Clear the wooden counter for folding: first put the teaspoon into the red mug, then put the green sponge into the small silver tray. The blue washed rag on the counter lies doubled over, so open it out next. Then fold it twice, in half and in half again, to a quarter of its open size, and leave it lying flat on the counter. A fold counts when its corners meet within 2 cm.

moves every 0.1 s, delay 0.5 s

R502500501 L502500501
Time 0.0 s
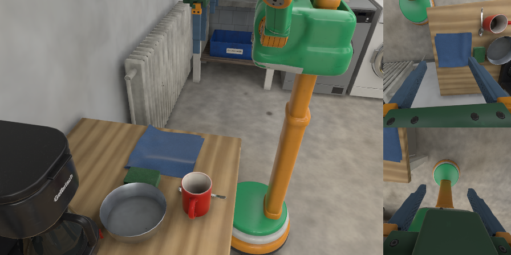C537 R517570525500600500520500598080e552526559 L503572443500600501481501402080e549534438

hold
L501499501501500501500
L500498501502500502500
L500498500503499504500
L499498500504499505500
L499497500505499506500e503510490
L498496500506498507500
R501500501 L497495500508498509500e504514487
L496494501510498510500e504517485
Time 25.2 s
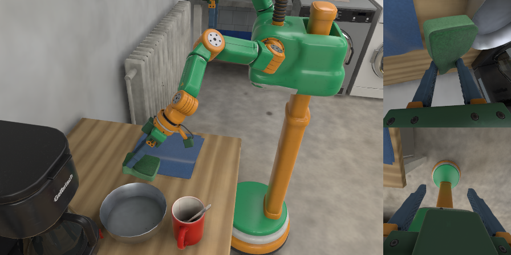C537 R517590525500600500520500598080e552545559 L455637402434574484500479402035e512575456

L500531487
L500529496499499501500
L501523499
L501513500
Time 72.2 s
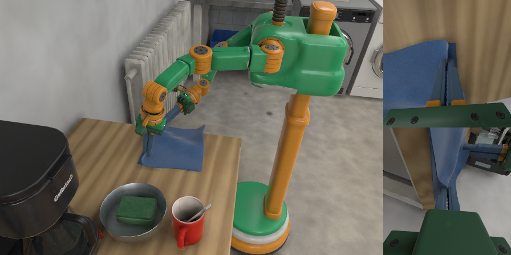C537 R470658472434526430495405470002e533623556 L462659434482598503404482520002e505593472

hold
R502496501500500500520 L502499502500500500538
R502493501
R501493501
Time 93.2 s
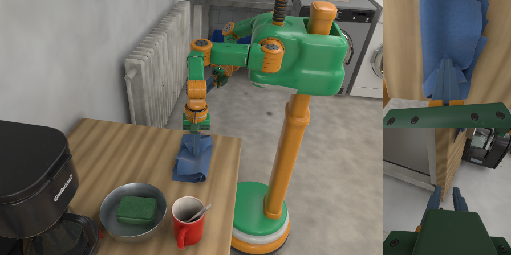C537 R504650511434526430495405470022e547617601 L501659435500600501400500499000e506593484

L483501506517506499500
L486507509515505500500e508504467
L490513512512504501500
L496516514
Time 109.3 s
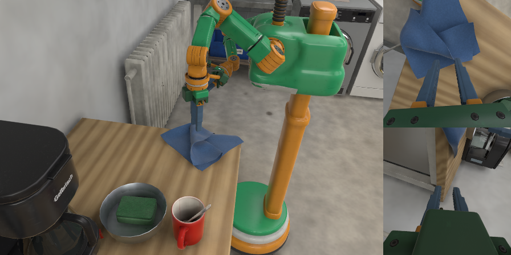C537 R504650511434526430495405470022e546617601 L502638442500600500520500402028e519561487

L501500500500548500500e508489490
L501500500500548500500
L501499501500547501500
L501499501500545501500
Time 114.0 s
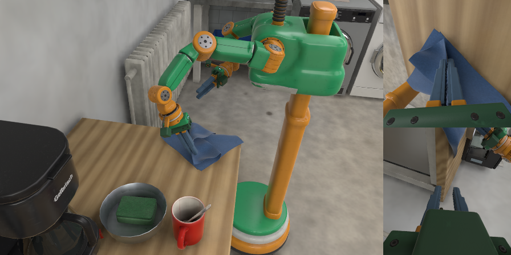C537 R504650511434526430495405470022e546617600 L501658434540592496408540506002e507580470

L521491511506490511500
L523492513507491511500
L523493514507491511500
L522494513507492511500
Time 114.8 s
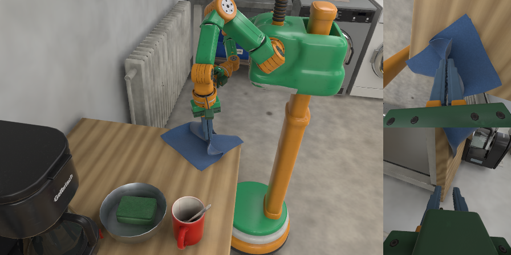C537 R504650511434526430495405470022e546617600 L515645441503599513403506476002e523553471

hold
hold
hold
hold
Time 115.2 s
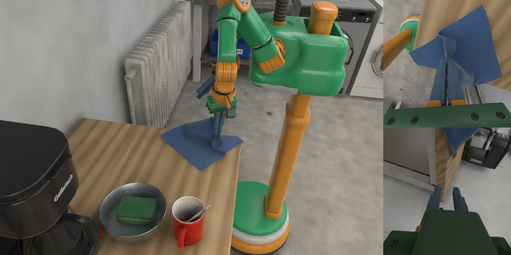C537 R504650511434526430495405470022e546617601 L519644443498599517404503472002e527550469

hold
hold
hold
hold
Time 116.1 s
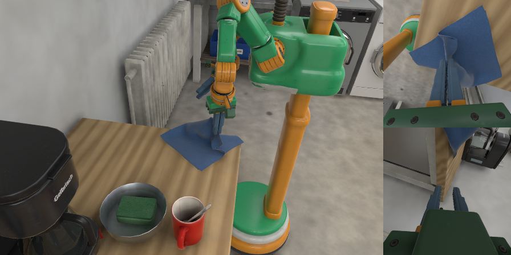C537 R504650511434526430495405470022e546617600 L519644443497598518404502471002e527550469

L515515515508494506500e505512468
L513516513508495506500e505516466
L513515511507495505500e504520468
L509509506504497503500
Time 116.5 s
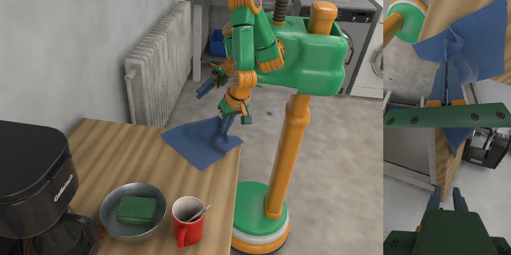C537 R504650511434526430495405470022e546617601 L526648450481594530409494460002e534548457

hold
hold
hold
hold
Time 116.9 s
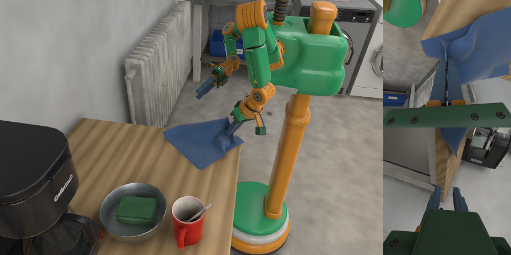C537 R504650511434526430495405470022e546617601 L532656455469586539413491451002e537556442

hold
L501500500500499500500
hold
hold
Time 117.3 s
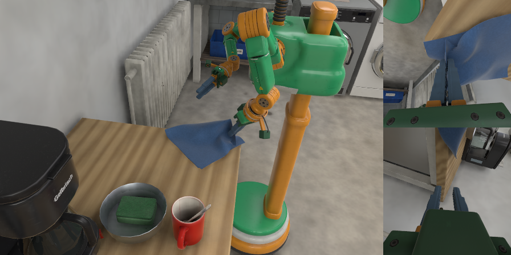C537 R504650511434526430495405470022e546617601 L532656456469586539413491451002e537557440

hold
hold
hold
hold
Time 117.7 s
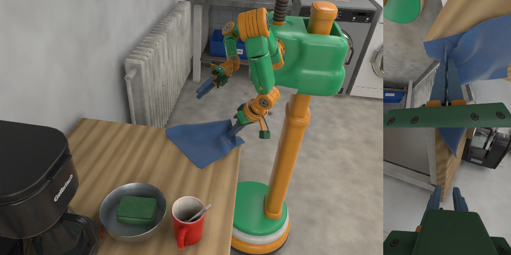C537 R504650511434526430495405470022e546617600 L532656455469586539414491450002e537557440

hold
R499499481503494498478
R497497461507487496500
R496497453508484494500
R496497452508484494500
R497498452507485494500
R497500451507486495500 L502499501
R497504451506488496500
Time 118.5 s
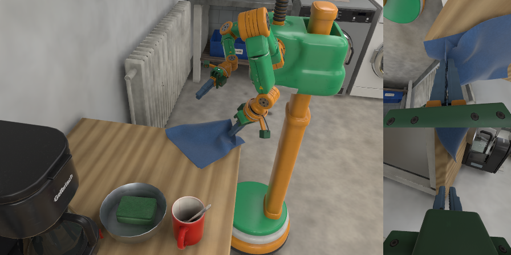C537 R503650500444533424495407463000e539614595 L533656456469587539414491450002e537557440

R496509450505490497500
R496517454503493497500
R496523461501496498500
R498521478
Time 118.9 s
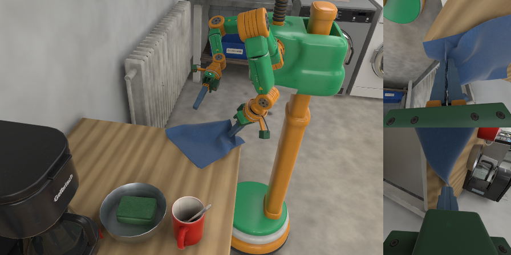C537 R500650478464545418497412452000e526601576 L532656455469587539414491450002e537556440

R501515495
R502508502
hold
hold
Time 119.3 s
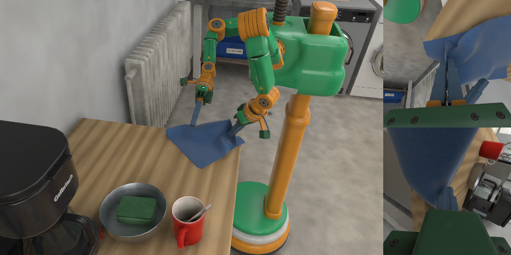C537 R498657460474550417498414449000e525602553 L532656455469587539414491450002e537556441

hold
hold
hold
L508500503503501498500e492506499
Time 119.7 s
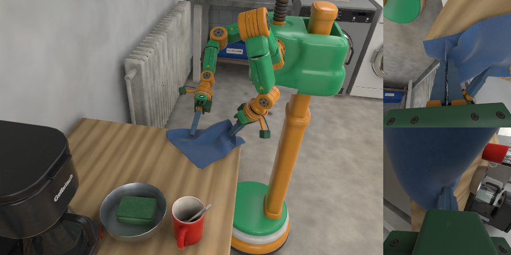C537 R498661459474549417498414450000e526607551 L533656456469587539414491450002e537556440

L514501504506502496500e487513497
L510502502505501497500e491510497
hold
hold
hold
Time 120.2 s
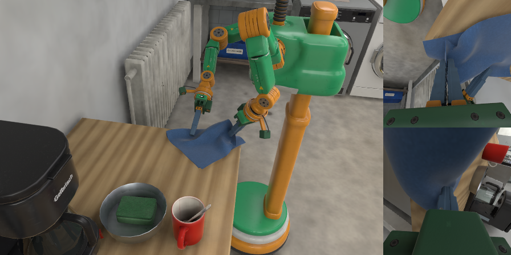C537 R498661459474549417498414450000e526606551 L533656456469586540414492450002e535557440

hold
hold
L499500500
hold
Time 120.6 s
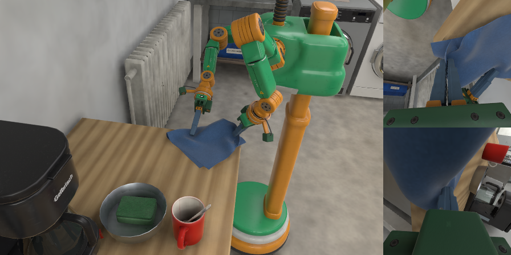C537 R498661459474549417498414450000e526606551 L536657456473585545413498451002e533560440

hold
hold
hold
hold
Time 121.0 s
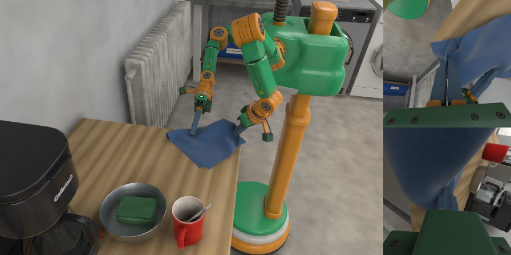C537 R498661459474549417498414450000e526606551 L536656456473585545413498451002e533560440

hold
L501500501500500500540
L501500501500500500540
L500500501500500500539
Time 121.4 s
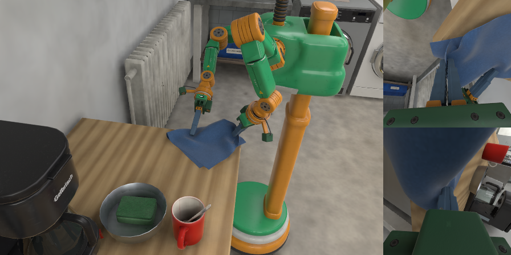C537 R498661459474549417498414450000e526606551 L536656456473585545413498451002e533560440

hold
hold
L501500500
hold
hold
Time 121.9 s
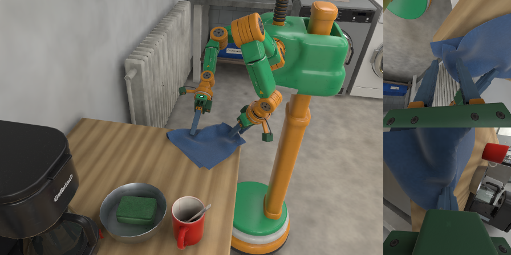C537 R498661459474549417498414450000e526606551 L536656456473585545413498452050e533560440

L501493498
L504482495
L503475491499500499500
L497474487497499497500
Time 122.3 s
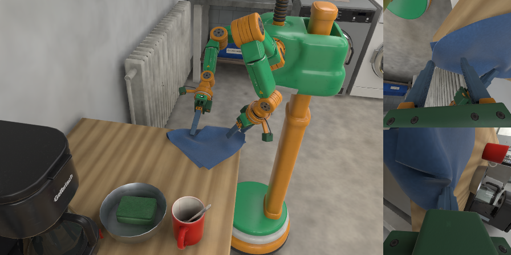C537 R498661459474549417498414450000e526606551 L536656456473585545413498452050e533560440

L488480484493499495500
R500503500501500500500 L479492483489498492500
L472500484487497491500
L470503484486496491500
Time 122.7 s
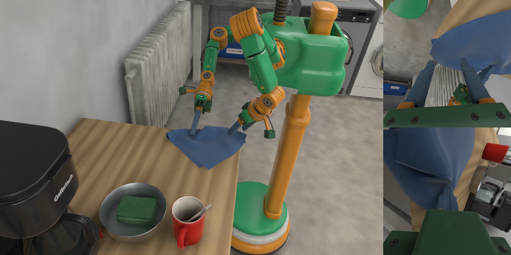C537 R498661459474549417498414450000e526607551 L537650454473586544413498451050e532556445

L470505486486495491500
L470507491486495492500
L470509496486495493500
L470511499486494493500
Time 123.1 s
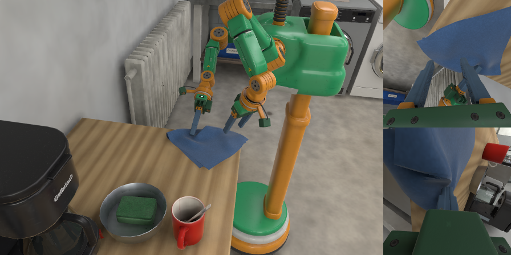C537 R498661459474549417498414449000e526606551 L527645446484595528414501449050e524554462

L477509501490494495500
L488505502495497498500
hold
hold
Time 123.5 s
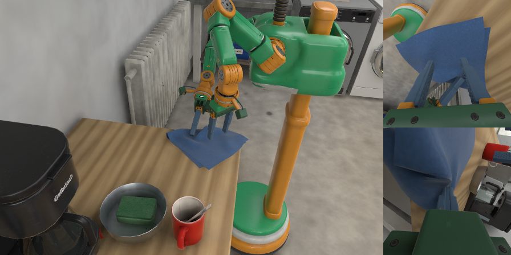C537 R498661458474549417498414449000e526606551 L516648443495599509418501443050e516561480

hold
L501502500500507500520
L502504500500515500500
L502504500500517500500
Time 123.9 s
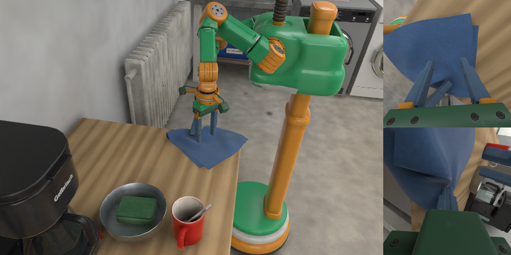C537 R498661458474549417498414449000e526606551 L509650444500600500421500439050e515567488

L502504500500517500500e501495495
L502504500500517500500
L503504500500517500500
L502504500500517500500
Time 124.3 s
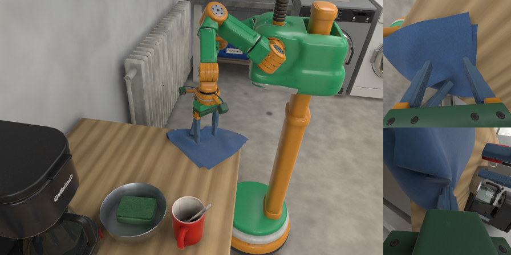C537 R498661458474549417498414449000e526606551 L510651443500600500415500448070e515567488

L502504500500518500500
L502504500500518500500
L503504500500517500500
L503504500500517500500
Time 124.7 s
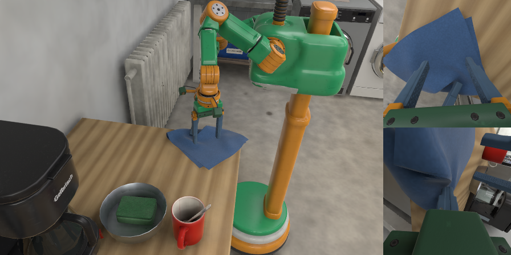C537 R498661458474549417498414449000e526606551 L511653443500600500403500475070e515565486

L501506501500516500500
L496512503500513500500
L492518505500510500500
L495516504500505501500
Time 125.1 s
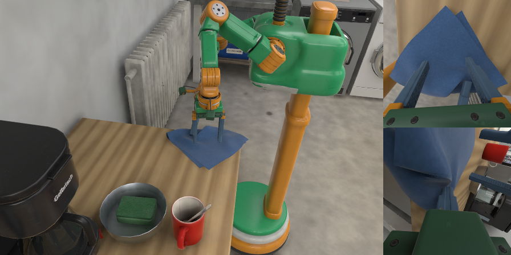C537 R498661458474549417498414449000e526606551 L511655443500600500400500498070e515565484

L499511502
hold
L500503500500500500500
hold
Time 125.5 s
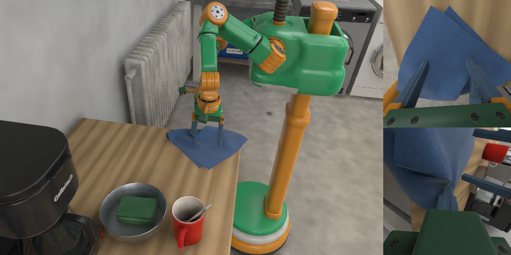C537 R498661458474549417498414449000e526606551 L509661445501600500402501519070e513567482

hold
R502485505
R505468511501499500500
R514467522498494501500
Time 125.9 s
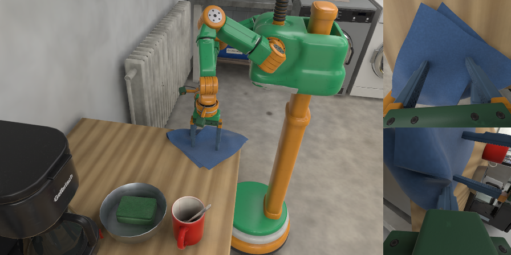C537 R498661459474549417498414450000e526606551 L509662445500600499402500520070e513568482

R523475533494490501500 L500503499
R528481539492488501500 L497503492
R531485542492487501500 L494503483
R531487541492487501500 L493503477
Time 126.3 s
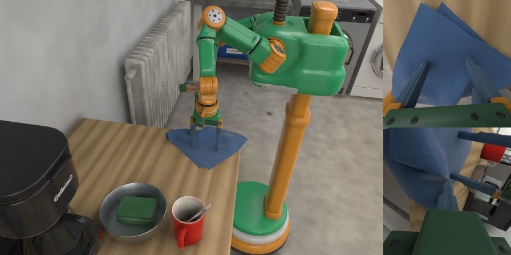C537 R499654461474550417499414449000e524599554 L509662445500600499402500520070e513568482

R530488538493486504500 L492503476
R519493523496484520500 L492503477
R508498507500482537500 L491503477
R501500499501482545500 L489503477
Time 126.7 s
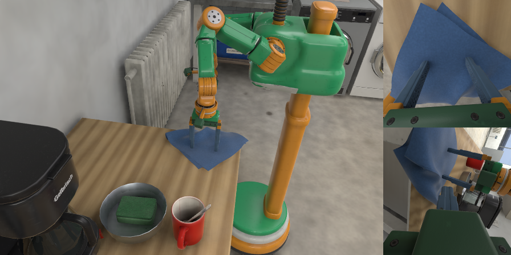C537 R511644480488539409509409459000e526599577 L507662441500600500402500520070e512569479

R500501498501482546500 L488503478
R501501499501483546500 L488503479
R501501500501484546500 L489503481
R500500499501484546500 L494503487
